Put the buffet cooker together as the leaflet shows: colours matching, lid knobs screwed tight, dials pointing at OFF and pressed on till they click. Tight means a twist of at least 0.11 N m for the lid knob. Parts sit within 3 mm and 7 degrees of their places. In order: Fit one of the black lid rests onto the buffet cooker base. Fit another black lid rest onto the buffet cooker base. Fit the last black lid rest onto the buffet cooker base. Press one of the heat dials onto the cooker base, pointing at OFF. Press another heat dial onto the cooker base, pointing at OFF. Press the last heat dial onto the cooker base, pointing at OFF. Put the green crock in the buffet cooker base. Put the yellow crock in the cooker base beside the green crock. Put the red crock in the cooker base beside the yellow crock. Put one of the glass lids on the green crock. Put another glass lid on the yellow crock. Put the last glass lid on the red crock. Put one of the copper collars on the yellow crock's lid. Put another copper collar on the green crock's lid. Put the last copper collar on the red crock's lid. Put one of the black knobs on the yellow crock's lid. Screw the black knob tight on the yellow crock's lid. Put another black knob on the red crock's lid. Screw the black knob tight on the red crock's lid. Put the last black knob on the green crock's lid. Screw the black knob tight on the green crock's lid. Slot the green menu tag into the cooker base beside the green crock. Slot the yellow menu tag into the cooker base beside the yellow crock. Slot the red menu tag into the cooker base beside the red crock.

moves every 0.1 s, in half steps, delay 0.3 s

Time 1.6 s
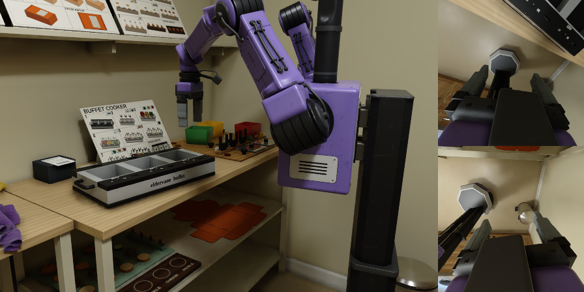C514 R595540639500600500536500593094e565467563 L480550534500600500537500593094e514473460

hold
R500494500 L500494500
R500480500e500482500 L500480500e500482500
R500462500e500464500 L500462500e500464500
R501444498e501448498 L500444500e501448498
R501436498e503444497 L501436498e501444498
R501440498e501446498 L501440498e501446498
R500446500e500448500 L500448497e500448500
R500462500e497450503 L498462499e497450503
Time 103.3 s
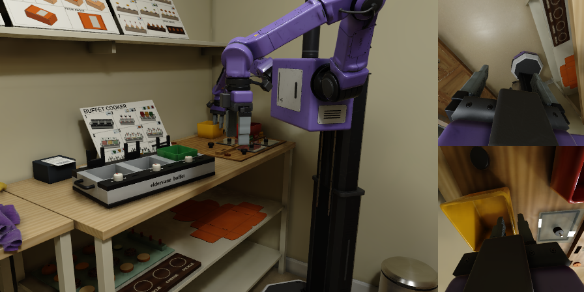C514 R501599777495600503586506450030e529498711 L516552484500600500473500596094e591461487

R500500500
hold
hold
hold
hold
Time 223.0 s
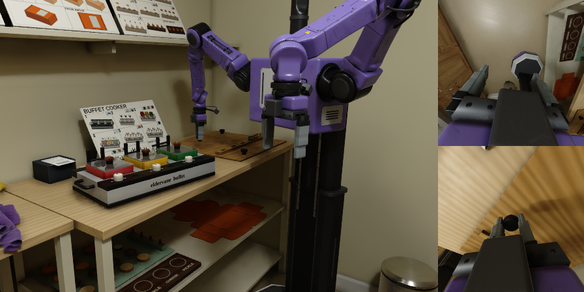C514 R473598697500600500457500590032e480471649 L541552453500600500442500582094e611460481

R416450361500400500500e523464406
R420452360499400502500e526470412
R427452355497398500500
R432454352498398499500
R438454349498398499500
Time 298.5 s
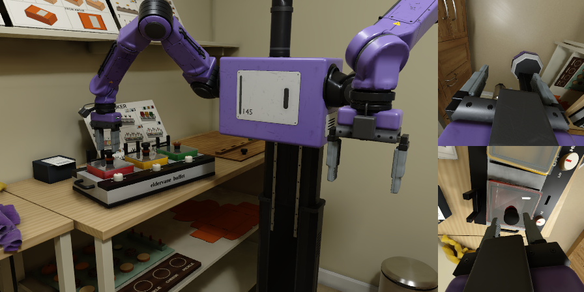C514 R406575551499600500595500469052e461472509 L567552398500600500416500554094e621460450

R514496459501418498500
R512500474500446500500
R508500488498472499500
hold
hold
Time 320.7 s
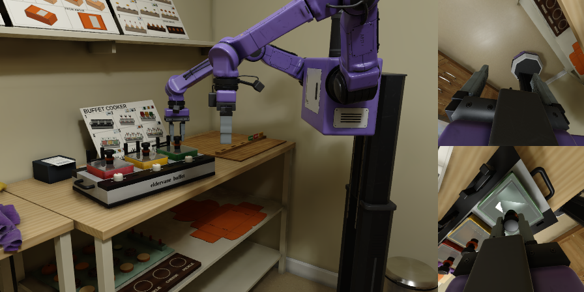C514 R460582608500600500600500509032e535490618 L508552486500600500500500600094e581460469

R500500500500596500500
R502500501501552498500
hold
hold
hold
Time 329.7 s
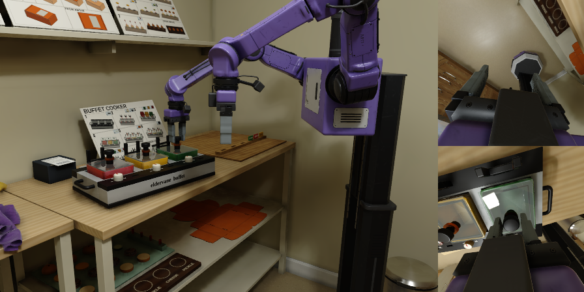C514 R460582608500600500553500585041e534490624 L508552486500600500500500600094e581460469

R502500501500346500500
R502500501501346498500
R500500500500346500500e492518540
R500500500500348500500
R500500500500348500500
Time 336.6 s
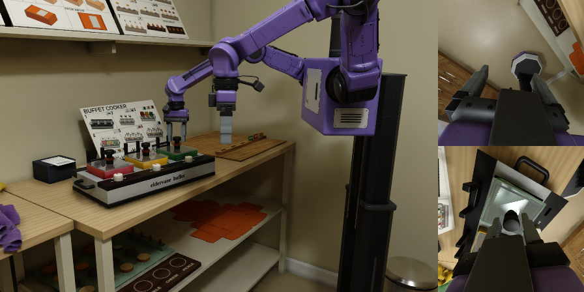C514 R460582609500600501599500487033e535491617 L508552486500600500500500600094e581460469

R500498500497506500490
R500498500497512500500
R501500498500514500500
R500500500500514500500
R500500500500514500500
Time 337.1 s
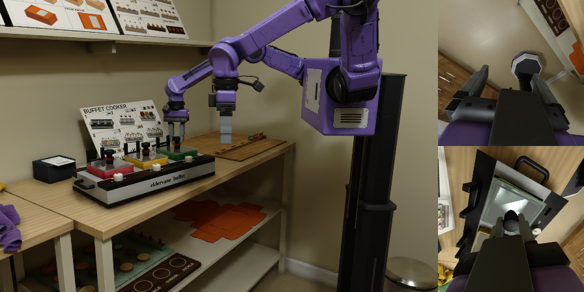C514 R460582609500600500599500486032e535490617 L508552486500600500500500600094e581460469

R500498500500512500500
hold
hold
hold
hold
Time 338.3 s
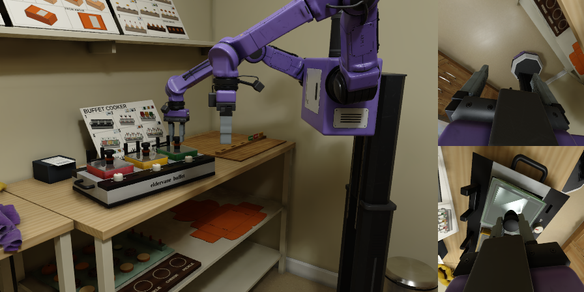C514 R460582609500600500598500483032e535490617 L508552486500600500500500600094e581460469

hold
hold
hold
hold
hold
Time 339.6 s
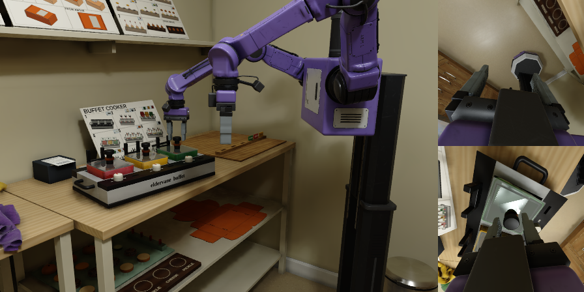C514 R460578609500600500599500485046e536487617 L508552486500600500500500600094e581460469

R624488543500442500500
R642498559498432499497
R646508573500426497507
R645512583500424497490
R637518592501422498496
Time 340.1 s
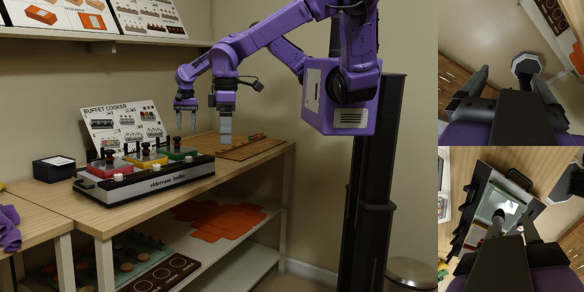C514 R475570613499600500600501507046e548468620 L508552486500600500500500600094e581460469

R632520601501422498500
R624520610501424498497
R616522616501424498494
R607522624501424498500e556486612
R599524630501424498496
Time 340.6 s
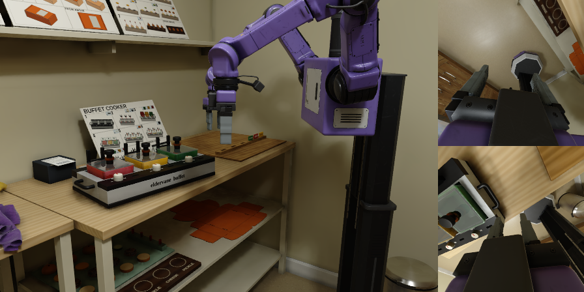C514 R503573632499600500581501558039e562455636 L508552486500600500500500600094e581460469

R589526638501424498500
R581526642501424498497
R573528648501424498500
R565528651501424498500e558530595
R558528656501424498500e544532575
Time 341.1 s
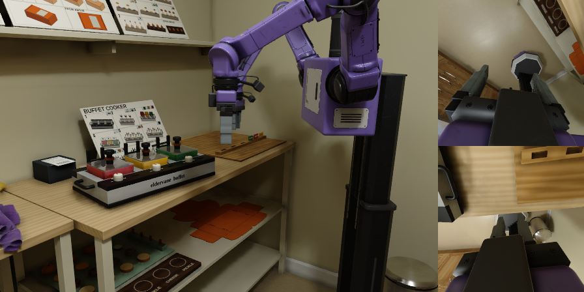C514 R524578658499600499539501592026e575454660 L508552486500600500500500600094e581460469

R551528658504424498500e528530556
R544530660504424498500e517534551
R540530662503424500500e508540552
R536532663503426500500e502546552
R533534666503426500500e497552553
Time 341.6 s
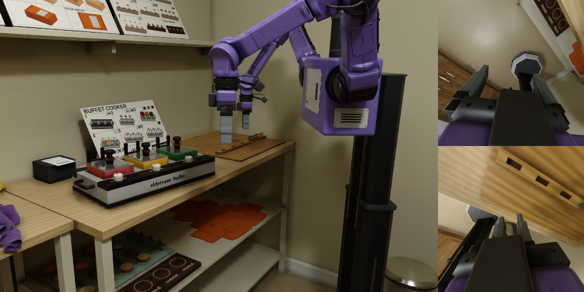C514 R537583689500600498485501599026e585461677 L508552487500600500500500600094e581460469

R531536667503426500500e491562553
R528538664503428500500e487570555
R525544654503436500500e481578552
R522550640503448500500e477582549
R517554602503468500500e473576537
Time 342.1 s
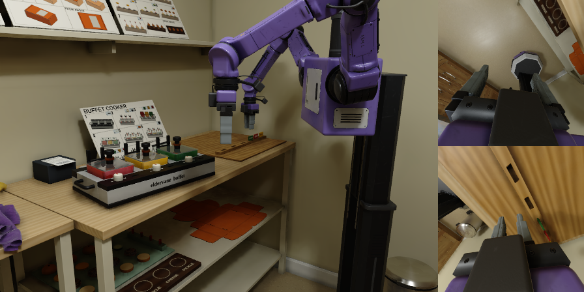C514 R543590722500600499437501577026e585473689 L508552486500600500500500600094e581460469

R512554563e472558523
R506538529e480536511
Re489516504
hold
R502500501
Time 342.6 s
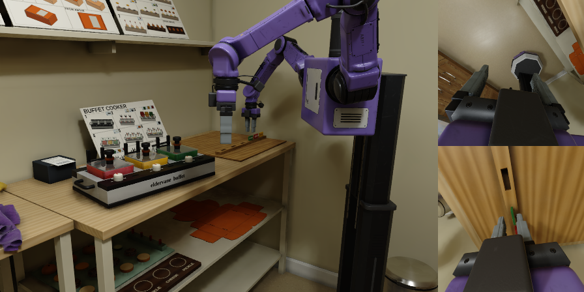C514 R547601744500600498417501556026e580487696 L508552487500600500500500600094e581460469

hold
hold
R499518502502502501500
R499534502
R500544500
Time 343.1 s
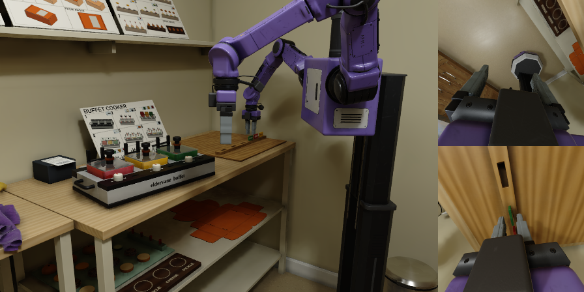C514 R547602745500600500417500556026e580488696 L508552486500600500500500600094e581460469

R502540501
R502526501
hold
hold
hold
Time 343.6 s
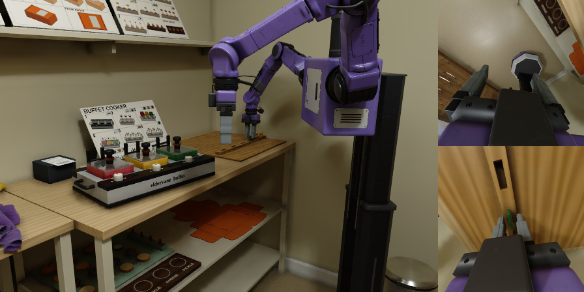C514 R547609746500600500418500557026e579493698 L508552486500600500500500600094e581460469

R500498500500500500474
hold
hold
R500500500
hold
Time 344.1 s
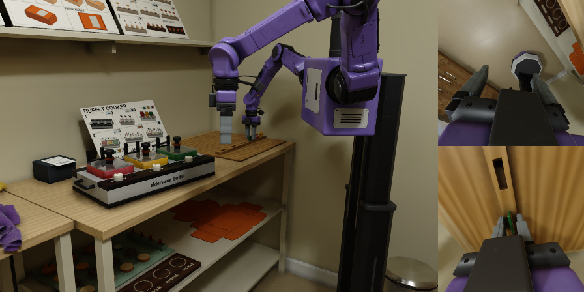C514 R547609746500600500418500557008e579493698 L508552486500600500500500600094e581460469

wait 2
R500482500
R498460499
R497440495
R493434483
R479438450500502500500
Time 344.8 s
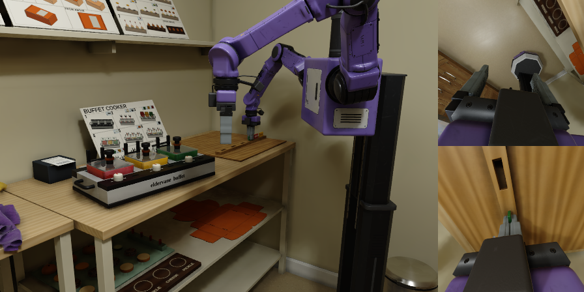C514 R547608746500600500418500557005e579491698 L508552487500600500500500600094e581460469

R465446415
R450458380500504500500
R442466362500504500500
R440472353498504499500
R439476350498504499500
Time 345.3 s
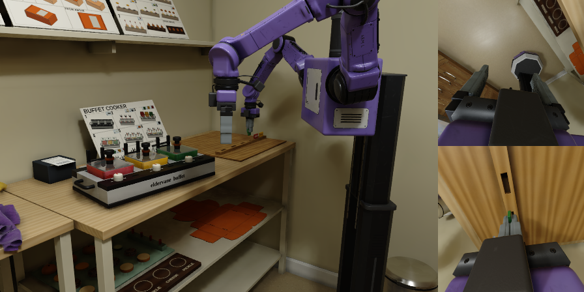C514 R543596737500600501418499558005e577478689 L508552487500600500500500600094e581460469

R439480350497504500500
R439484350497504500500
R438486349497504500500
R438486349498504499500
R438486349498504499500e453478404
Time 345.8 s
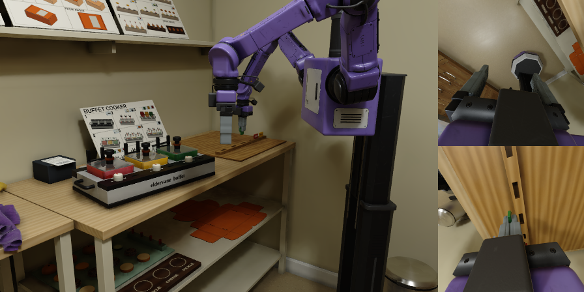C514 R530590707500600501420499560005e567466673 L508552486500600500500500600094e581460469

R438486349500504500500e457482402
R438488349499504502500e463488402
R438490349499504502500
R438490349497504500500
R438490349497504500500
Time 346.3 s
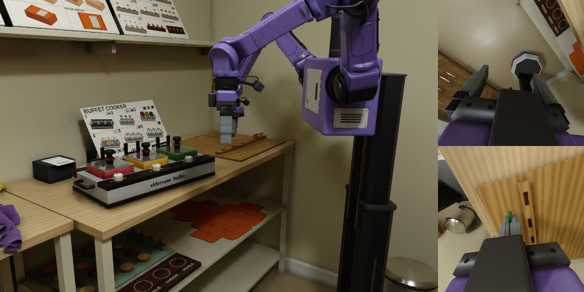C514 R517587676500600501422499563005e558461653 L508552486500600500500500600094e581460469

R436490347497504500500
R436492347
R435492349499504502500
R436494347499504502500
R436494347497504500500
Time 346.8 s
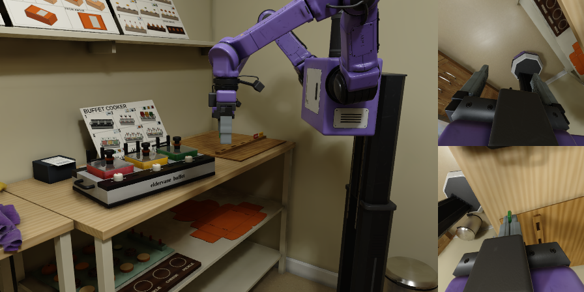C514 R504585645500600501424499565005e552462633 L508552486500600500500500600094e581460469

R436498347497504500500e478538431
R440502356e473542455
R447510372e467546474
R461522408499502502500e468544488
R476530445e472538499
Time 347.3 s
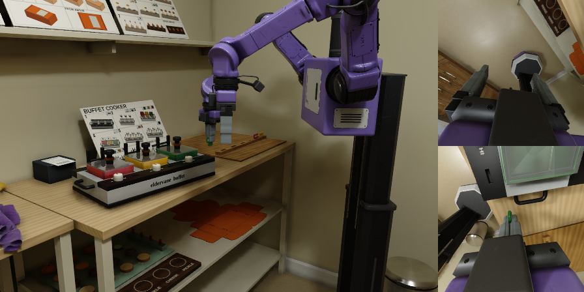C514 R491584614500600501426499568005e548469617 L508552486500600500500500600094e581460469

R488526477
hold
hold
hold
hold
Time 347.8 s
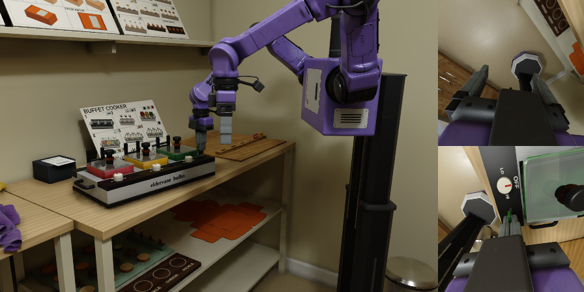C514 R485589598500600500427499568005e543476616 L508552486500600500500500600094e581460469

R502502501
R502508501
R502512501
R503514500
R502514501
R502514501501500498500
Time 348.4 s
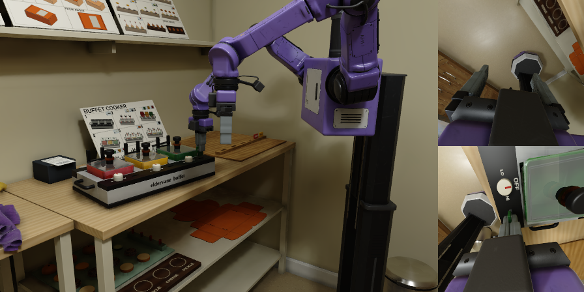C514 R485589598499600500427499568005e543476616 L508552486500600500500500600094e581460469

R502514501
R500514500
R500516500
R500514500
R500514500
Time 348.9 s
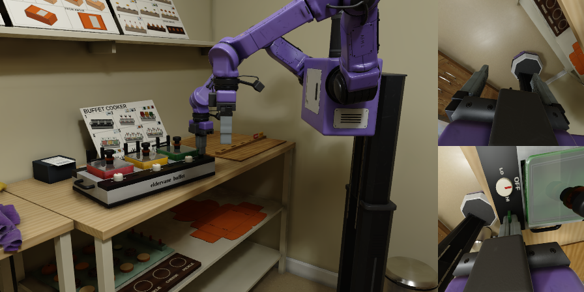C514 R485592598500600501427500568005e542478615 L508552486500600500500500600094e581460469

R500514500
hold
R500506500
hold
hold
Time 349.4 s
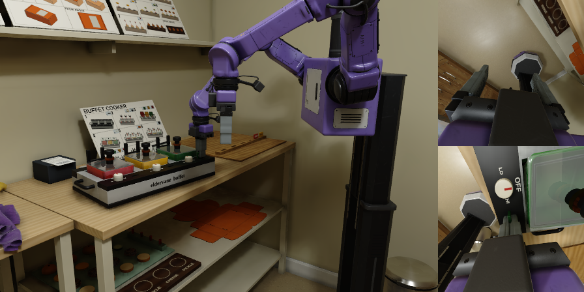C514 R485596598500600501427500568005e541480615 L508552486500600500500500600094e581460469

R500502500500500500515
hold
R500500500
hold
hold
hold
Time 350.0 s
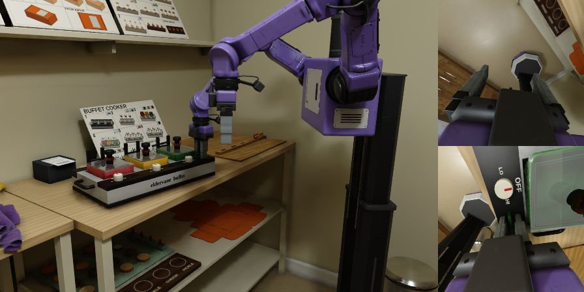C514 R485596598500600501427500568020e541480615 L508552486500600500500500600094e581460469

hold
R500480500
R500460503
R505444512
R515444532500504500500
R532456567498512499500
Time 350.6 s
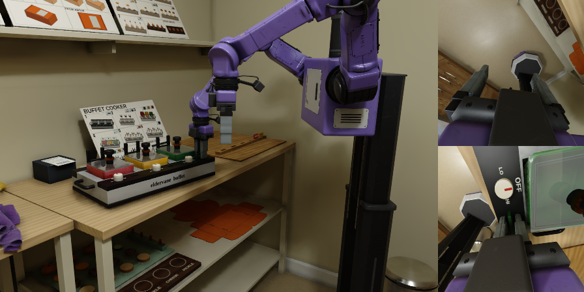C514 R485594598500600501427499568020e542478615 L508552486500600500500500600094e581460469

R546468603498524499500
R559482630498530499500
R566490644500534500505
R569496647501536498500
R569500647501536498505
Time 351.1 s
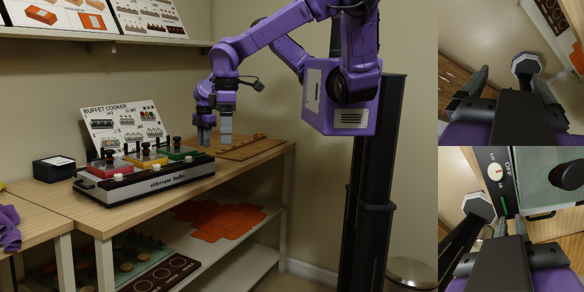C514 R490585610500600500433500574020e548468624 L508552486500600500500500600094e581460469

R569502647501536498500
R568504648501536498504
R569506650501536498500
R568506651501536498505
R566506650500536500500
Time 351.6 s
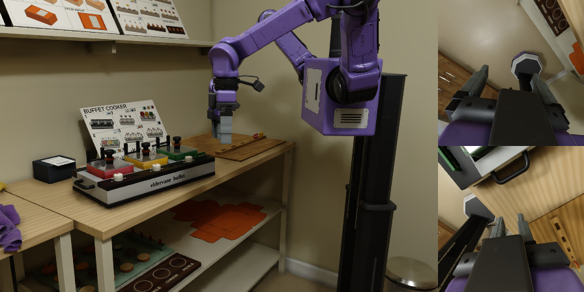C514 R504584640500600500454500589034e554461639 L508552486500600500500500600094e581460469

R568508648500536500504
R568508648501536498500
R569510650501536498505
R568508651501538498500e526514568
R568510651501536498504
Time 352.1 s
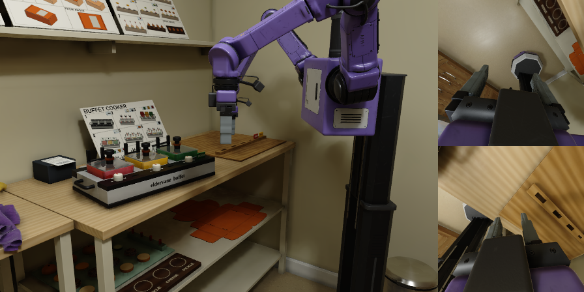C514 R518585671500600499478501598043e561460656 L508552486500600500500500600094e581460469

R566510653503536500500
R568510651503536500500
R568510651503536500500
R568512651501536498500
R566512653501536498500
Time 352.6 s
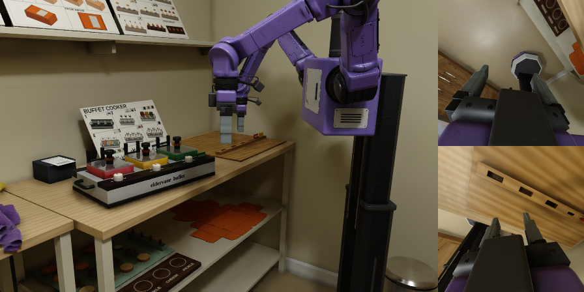C514 R532588702500600499504501600052e568464671 L508552486500600500500500600094e581460469

R566514653503536500500
R568516651503536500500
R566518650503536500500
R566518650501536498500
R565522648503536500500
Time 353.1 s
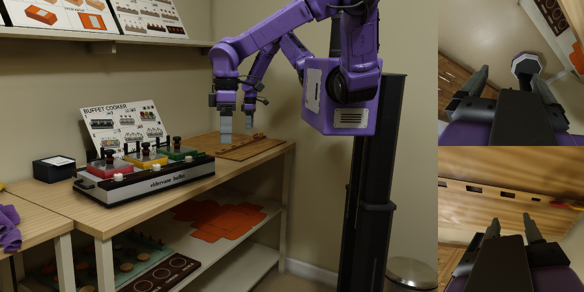C514 R546590733500600499530501595052e575474686 L508552486500600500500500600094e581460469

R563528641503530500500
R557536626503524500500
R541542591
R525544556
R510532525
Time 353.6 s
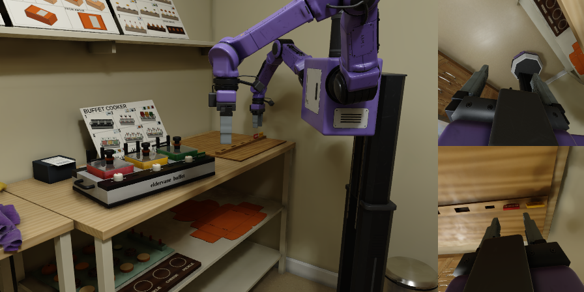C514 R560595763500600499552501585052e581494699 L508552486500600500500500600094e581460469

R502516510
hold
hold
hold
hold
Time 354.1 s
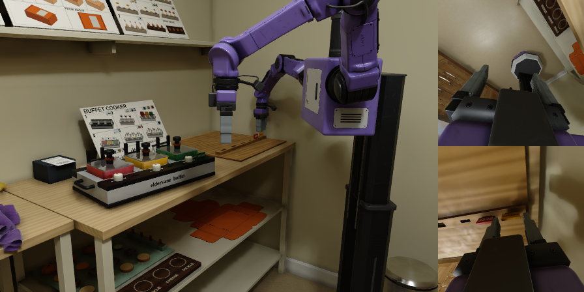C514 R564602772500600499556501583052e584505703 L508552487500600500500500600094e581460469

R500500500
R500502500
R503514497500502500500
R503530497
R503538497
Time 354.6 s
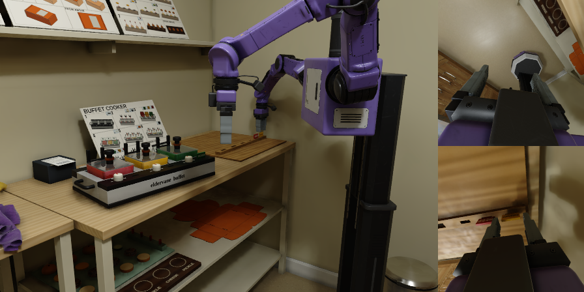C514 R564602772500600500556500583052e584505703 L508552487500600500500500600094e581460469

R501538498
R500524500502500501500
R500512500
hold
hold
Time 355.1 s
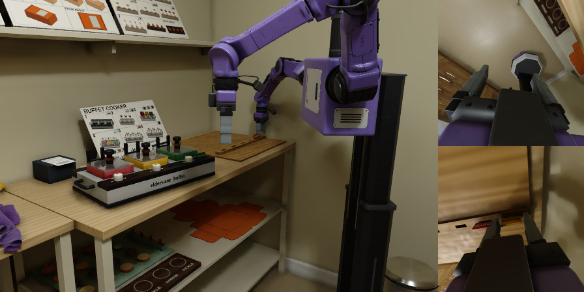C514 R565609772500600500557500582052e585509704 L508552487500600500500500600094e581460469

hold
R500500500500500500460
R500500500500500500460
R500500500500500500460
R500500500500500500490
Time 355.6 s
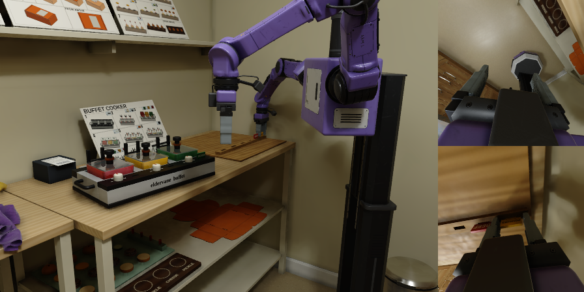C514 R565609772500600500556500583043e585509704 L508552486500600500500500600094e581460469

R500500500500500500490
R500500500500500500490
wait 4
R500480500
R500458497
R497438495
R490428484
R471430451500504500500
R451436416498506499500
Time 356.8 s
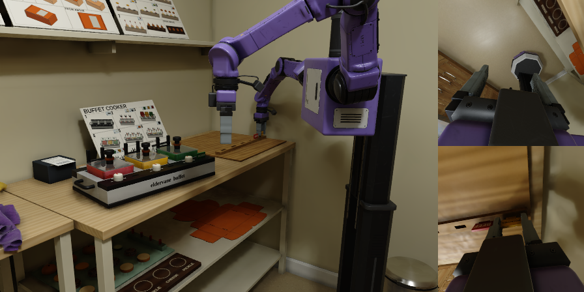C514 R564606772500600500556500583043e584505703 L508552487500600500500500600094e581460469

R436448384498508499500
R428458366498508499500
R423468357498510499500
R422476351497510500500
R425480351497510500500
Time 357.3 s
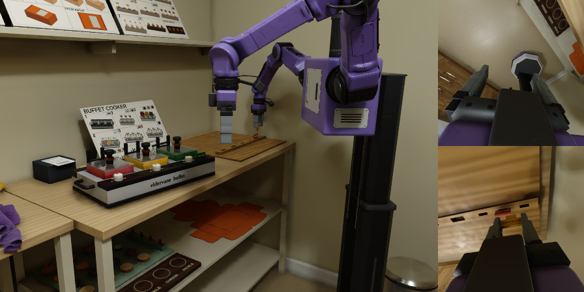C514 R556593758500600501559500581043e576484693 L508552487500600500500500600094e581460469

R427484349497510500500
R428484348497510500500
R429486346498510499500
R433488345498510499500
R435490343498508499500
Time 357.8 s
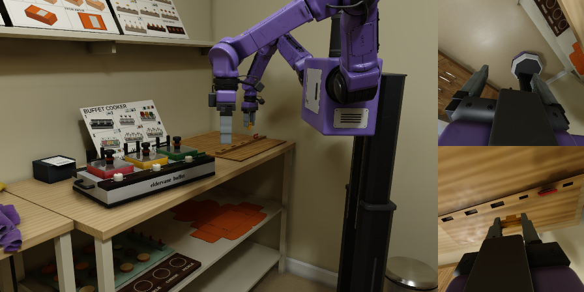C514 R541588728500600501565500576043e566469676 L508552487500600500500500600094e581460469

R437492343497508500500
R439492344497508500500
R442492341497510500500
R444492341499510502500
R446492339499510502500
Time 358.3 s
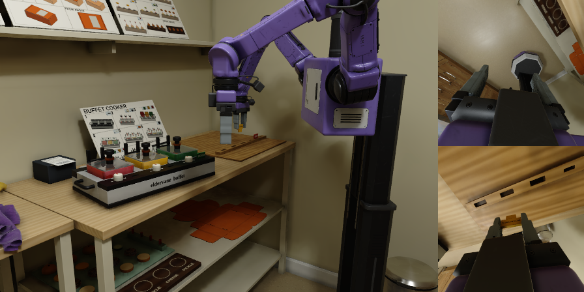C514 R527585696500600501570500571043e558462656 L508552486500600500500500600094e581460469

R447492338497510500500
R449492339498510499500
R450492338498508499500
R453492338497508500500
R455494335497508500500e508508417
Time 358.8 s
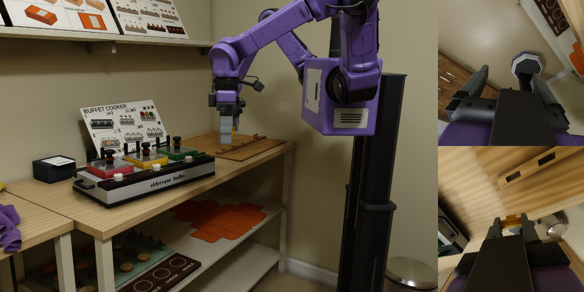C514 R515583664499600501575500566043e555460633 L508552486500600500500500600094e581460469

R458494334497510500500e508506441
R458492334497510500500e504506464
R461492337497510500500e499508480
R463492344497508500500e492510488
R470492366e487512494
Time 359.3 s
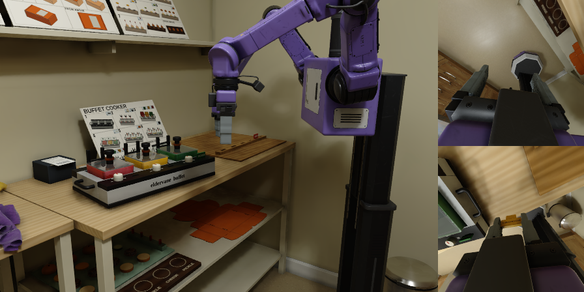C514 R506581631500600501580499560043e557461616 L508552486500600500500500600094e581460469

R477494395e486512501
R487496436499502502500e489508504
R493498468
hold
hold
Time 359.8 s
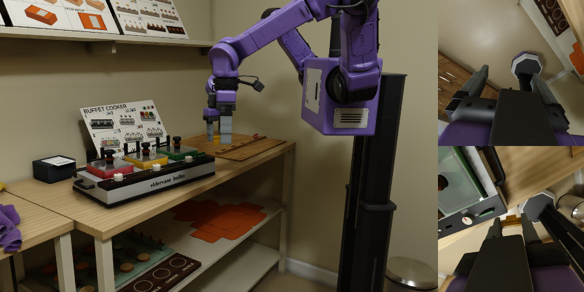C514 R499580603500600501582500557043e555464614 L508552486500600500500500600094e581460469

hold
hold
B504500503
B515500513
B531501526
